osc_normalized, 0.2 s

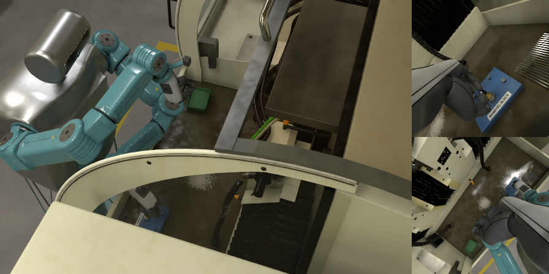R 456 120 471, 13 86 -50, 17 -52 -84, 0, tips 15 48 122, 23 49 125, 8 49 124. L 403 -119 50, 0 0 -100, -99 12 0, 2, tips 18 -34 106, 18 -60 108, 7 -43 74. Base. Camera 964 -867 1666, -25 55 -79, 91 42 0

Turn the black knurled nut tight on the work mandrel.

[0.000, 0.000, 0.000, 0.000, 0.000, 0.000, 1.00, 0.000, 0.000, 0.000, 0.000, 0.000, 0.000, 0.000, 0.000, 0.000, 0.004, -0.001, -0.003, 0.003, -0.004, -0.040, 0.99, 0.000, 0.007, -0.003, 0.003, 0.014, 0.001, 0.000, 0.000, 0.000, 0.000, 0.000, 0.000]
